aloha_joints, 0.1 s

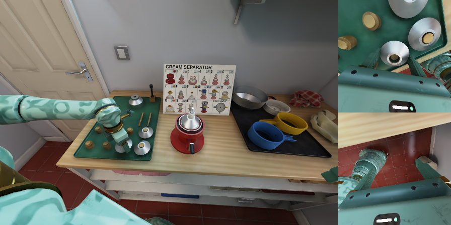R joints 95 71 -72 119 -131 132 -21, 400 -340 216, 0 0 -100, 37 -93 0, 110. L joints 90 81 -104 132 -132 90 2, 328 340 40, 0 0 -100, -42 -91 0, 74. Torso joints 327. Base. Head 23 43. Camera 147 32 508, 67 28 -68, 39 -92 0
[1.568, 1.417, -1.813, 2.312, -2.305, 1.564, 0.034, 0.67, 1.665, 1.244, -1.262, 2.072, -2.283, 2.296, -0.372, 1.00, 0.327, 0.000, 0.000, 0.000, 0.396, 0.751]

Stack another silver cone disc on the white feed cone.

[1.662, 1.417, -1.726, 2.347, -2.240, 1.729, 0.005, 0.63, 1.664, 1.244, -1.263, 2.071, -2.283, 2.296, -0.373, 1.00, 0.327, 0.000, 0.000, 0.000, 0.396, 0.750]
